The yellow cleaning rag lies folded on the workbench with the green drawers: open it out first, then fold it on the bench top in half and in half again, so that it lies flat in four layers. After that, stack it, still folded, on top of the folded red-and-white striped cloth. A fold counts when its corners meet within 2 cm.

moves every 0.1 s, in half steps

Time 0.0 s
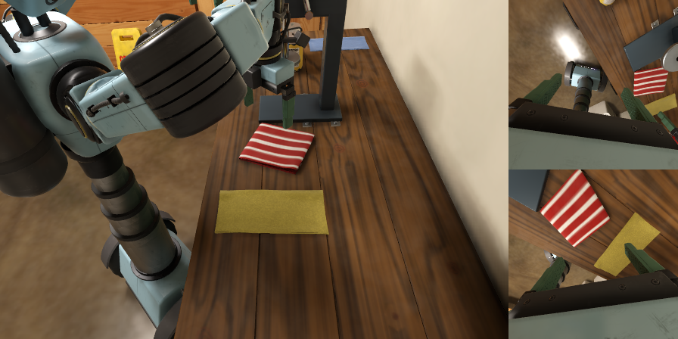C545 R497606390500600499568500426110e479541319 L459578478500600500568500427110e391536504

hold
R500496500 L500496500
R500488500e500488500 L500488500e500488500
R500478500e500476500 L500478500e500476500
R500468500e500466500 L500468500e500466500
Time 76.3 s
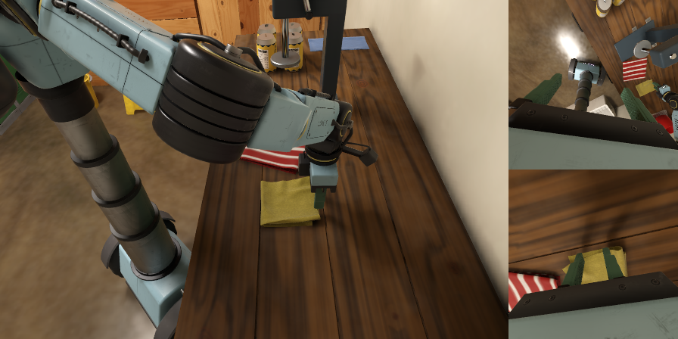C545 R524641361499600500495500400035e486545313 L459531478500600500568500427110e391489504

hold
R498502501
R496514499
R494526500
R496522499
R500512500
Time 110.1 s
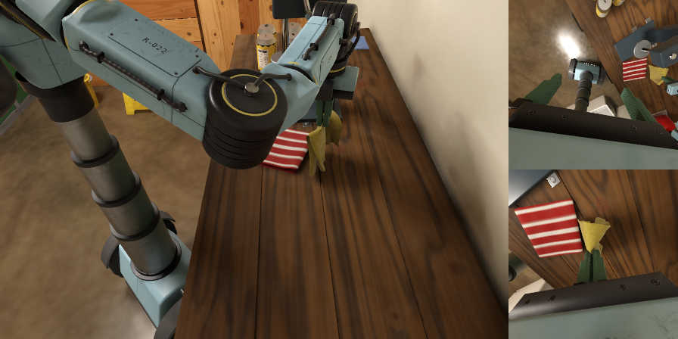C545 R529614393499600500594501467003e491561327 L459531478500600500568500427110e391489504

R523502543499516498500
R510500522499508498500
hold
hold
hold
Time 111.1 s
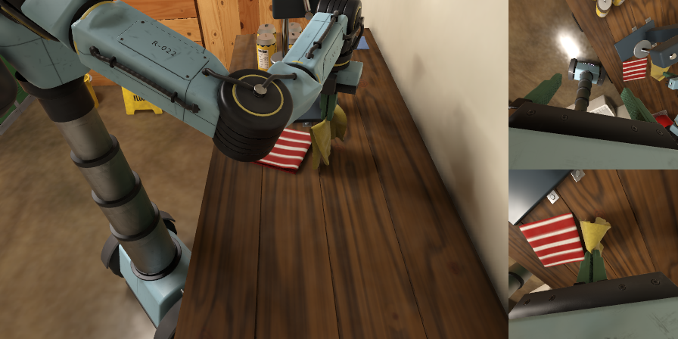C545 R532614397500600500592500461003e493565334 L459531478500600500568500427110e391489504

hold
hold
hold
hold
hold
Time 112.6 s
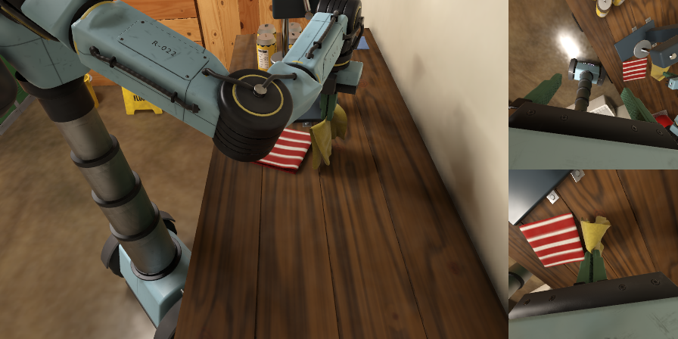C545 R532614397500600500592500461003e493565334 L459531478500600500568500427110e391489504

hold
hold
hold
hold
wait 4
R488502503
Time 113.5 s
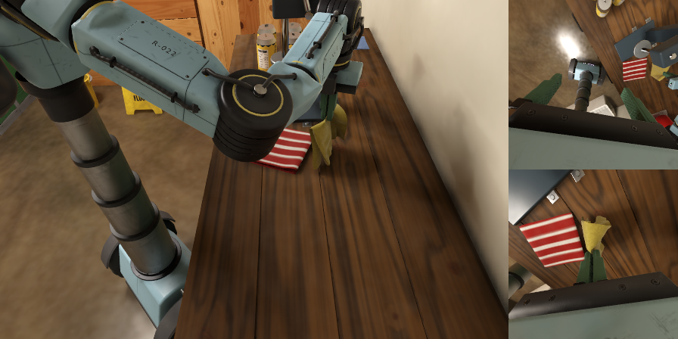C545 R532614397500600500592500461003e493565334 L459531478500600500568500427110e391489504

R475508507
R458514514
R443516520
R436516525502500499500
R437518526
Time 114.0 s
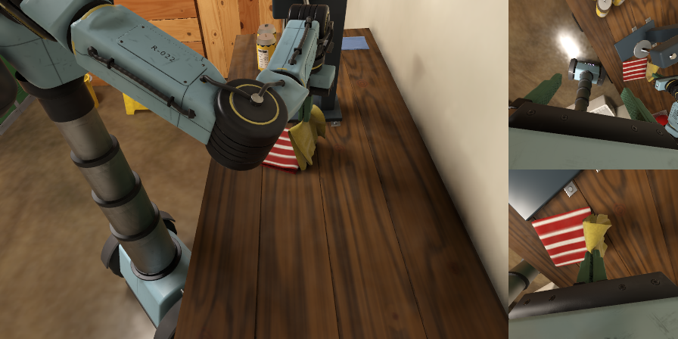C545 R518618402500600500592500461003e491568333 L459531478500600500568500427110e391489504

R439524526
R441532525
R445540524
R448544521
R454546520
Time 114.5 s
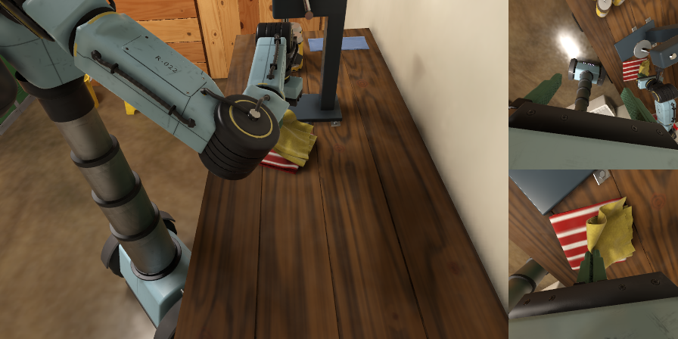C545 R502628408500600500592500461003e488575335 L459531478500600500568500427110e391489504

R457546517
R461544515
R463540515
R474530512
R483518507500500500517
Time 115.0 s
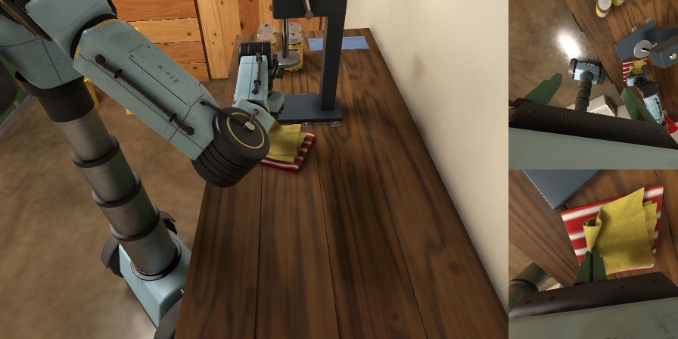C545 R493639412500600500592500461003e484582338 L459531478500600500568500427110e391489504

R492508502
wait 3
R500500500
hold
hold
R493498504500500500505
R487494506500500500509
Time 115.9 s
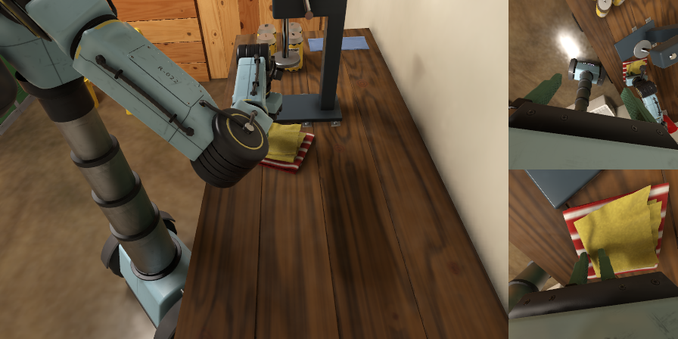C545 R492639413500600500592500462022e483583339 L459531478500600500568500427110e391489504

R487482506
R488466503500500500513
R486450496
R484438486500500500525
R478432475
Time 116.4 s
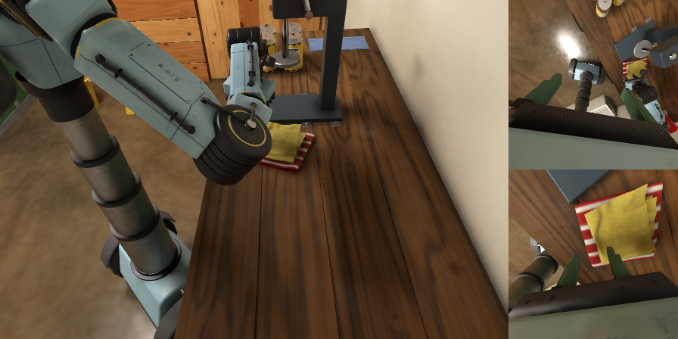C545 R488629412500600500592500462056e485581338 L459531478500600500568500427110e391489504

R474432468500500500524
R477444469
R483458476
R490478488
hold
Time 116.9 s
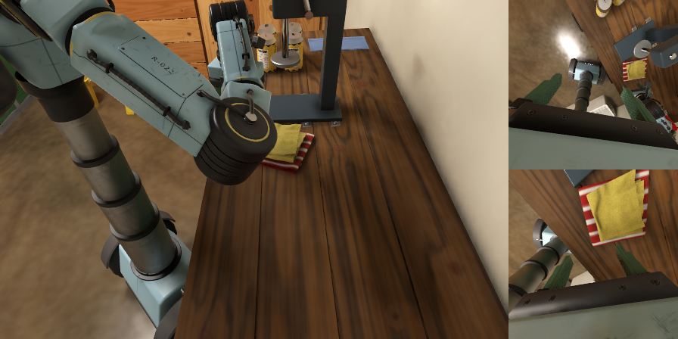C545 R482615405501600500592499462080e487574332 L459531478500600500568500427110e391489504

hold
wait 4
R501500502
hold
hold
hold
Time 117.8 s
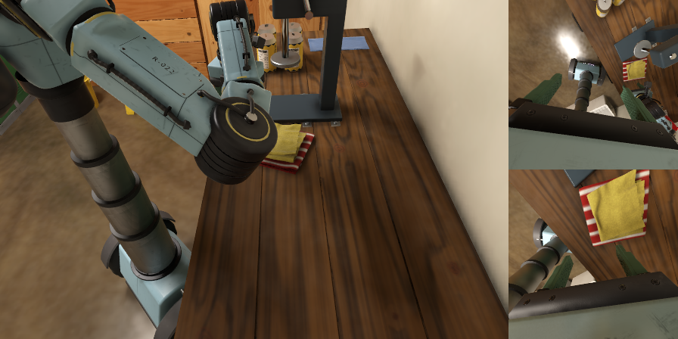C545 R482615405500600500592500462080e487574332 L459531478500600500568500427110e391489504

R510504499501512502500
R522508498501526502497
R534512496500542500500
R547514497499554498500
R551516496500560500500
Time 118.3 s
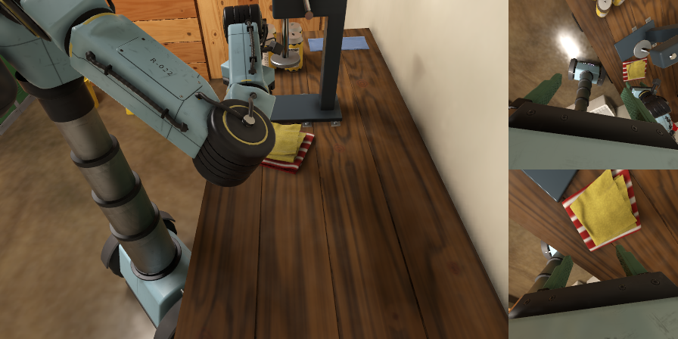C545 R490618405500600500577500436080e486575332 L459531478500600500568500427110e391489504

R553518495500562500500
R553518495500562500497
R551516496500560500495
R551516496500560500500
R551518496499560498500
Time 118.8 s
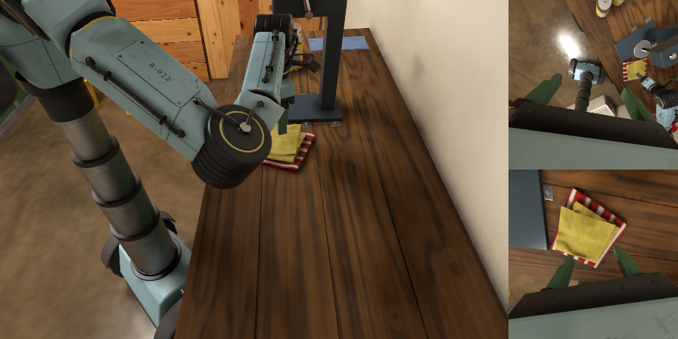C545 R504622404499600501528501404072e485577333 L459531478500600500568500427110e391489504

R553518495498562499500
R551520496498560501500
R549528498500552500500
R546534499499544498497e499510517
R537532500499534498497
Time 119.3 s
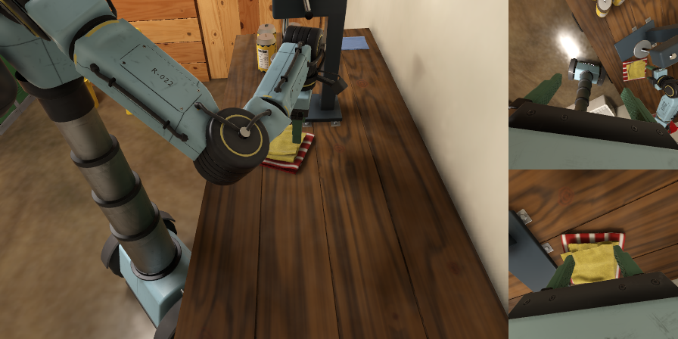C545 R518629404500600500475500403070e484581338 L459531478500600500568500427110e391489504

R525524499500522500500
R513512501
hold
hold
hold
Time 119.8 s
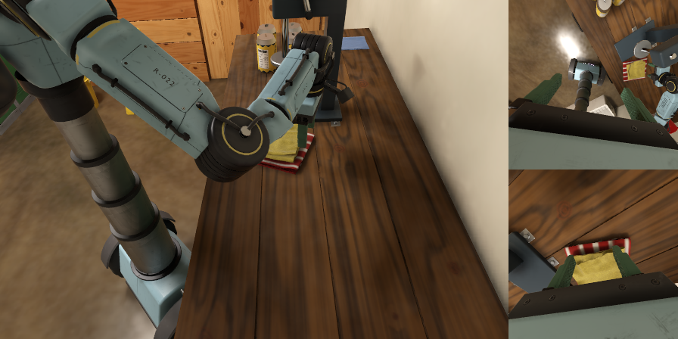C545 R522632404500600500466500406069e484582339 L459531478500600500568500427110e391489504

hold
R494504502500512500500
R487510506498524501496
R482514509496532501500
R479518508496534501500
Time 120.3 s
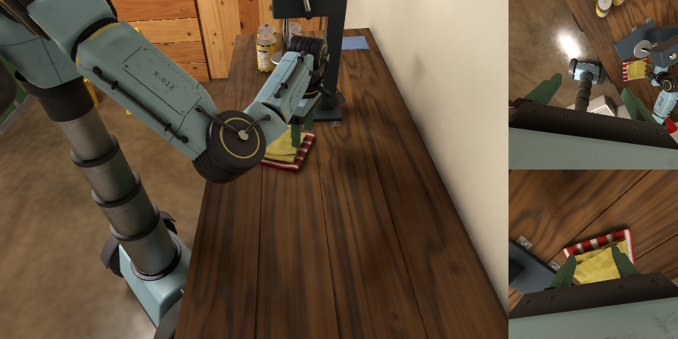C545 R519634405499600498449498414065e482585341 L459531478500600500568500427110e391489504

R485526506498524501500
R492532502498512501500
R496530501
R500526500500502500500
R500518500
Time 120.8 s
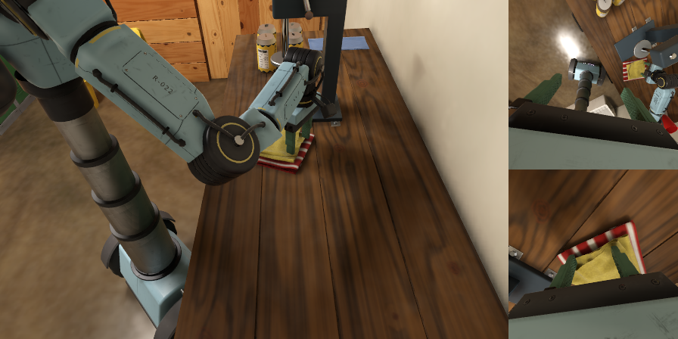C545 R517641406499600498441498419065e480588343 L459531478500600500568500427110e391489504

R499518498
hold
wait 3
R497514497
R497504497498500501500
R497502497
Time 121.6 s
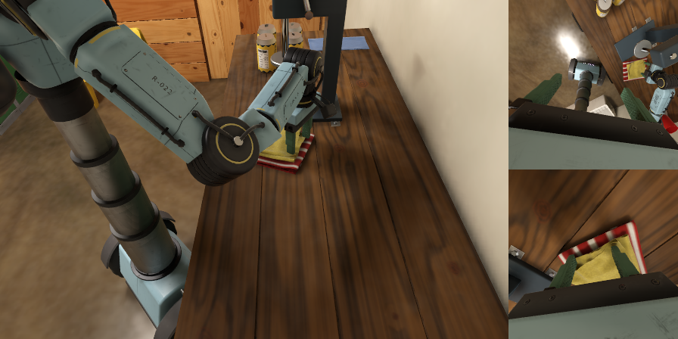C545 R517640406500600499441499419065e480588342 L459531478500600500568500427110e391489504

hold
R497504497501498502504
R498506494501496502500
R498506494498494501506
R498504492498494501500
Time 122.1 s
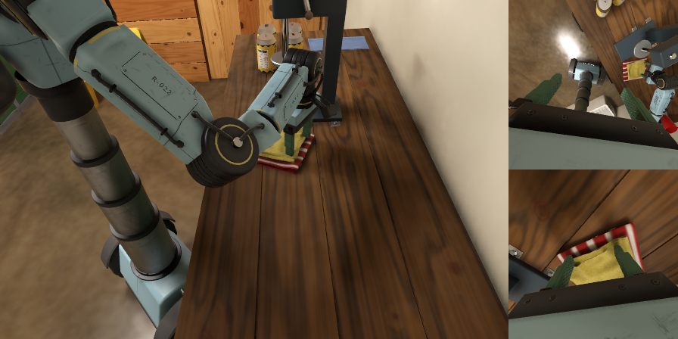C545 R517641405499600499443499418075e480588341 L459531478500600500568500427110e391489504

R498506492500494500505
R497506490500494500500
R498504492498494501505
R498504492498494501500
R498506492
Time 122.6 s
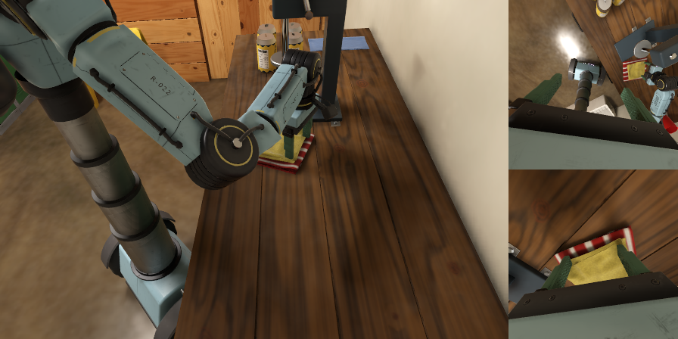C545 R517640404500600499447499415084e479587340 L459531478500600500568500427110e391489504

hold
R498504494499498502500
hold
hold
R499500496
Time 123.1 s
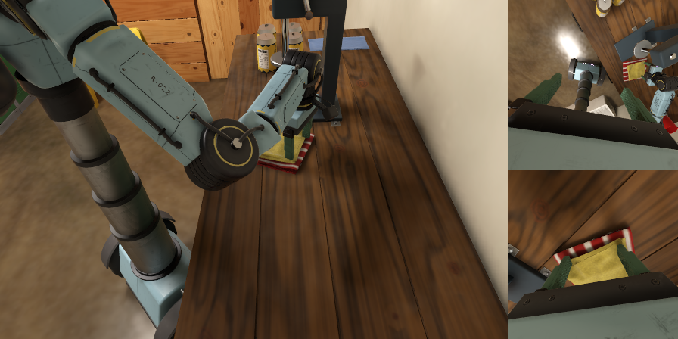C545 R517640403499600500448499415084e479587339 L459531478500600500568500427110e391489504

R501492496500498500503
R509482493500500500503
R516468489502500499512
R516450485502498499500
R517436479499496498509
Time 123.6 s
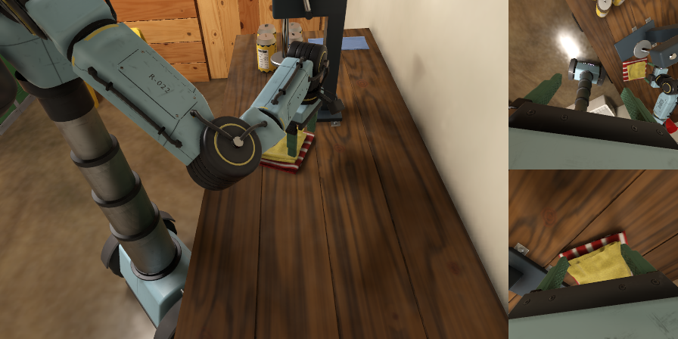C545 R519633401500600500449500414096e481584337 L459531478500600500568500427110e391489504

R516428477500494500500
R516424475500492500505
R512434478500492500500e522454475
R510450483500494500500e521454477
R505474490e511472487
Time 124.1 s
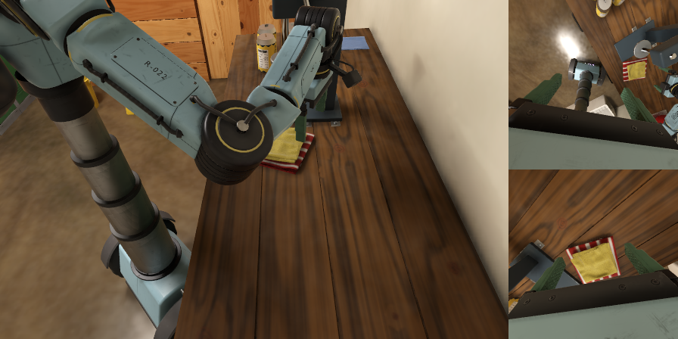C545 R523615395501600500454500411110e486573330 L459531478500600500568500427110e391489504

hold
R500500500
hold
hold
hold
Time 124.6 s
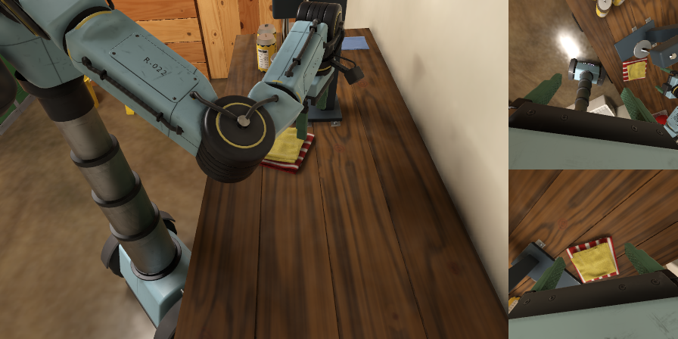C545 R523614394500600500454500411110e487572330 L459531478500600500568500427110e391489504

hold
hold
hold
hold
hold
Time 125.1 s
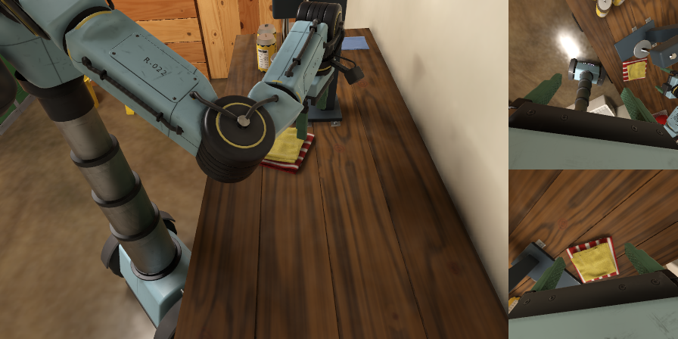C545 R523614394500600500454500411110e487572330 L459531478500600500568500427110e391489504

done
